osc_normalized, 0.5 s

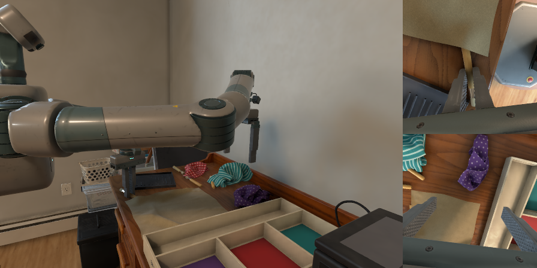R 700 -260 202, 0 0 -100, 0 -100 0, 128. L 377 17 13, 0 0 -100, -96 -28 0, 13. Base. Camera 158 -876 423, 52 84 -18, 85 -52 2

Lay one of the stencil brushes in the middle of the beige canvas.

[0.000, 0.000, 0.000, 0.000, 0.000, 0.000, -1.00, -0.028, 0.113, 0.154, -0.013, -0.011, 0.000, 0.86, 0.000, 0.000, 0.000]
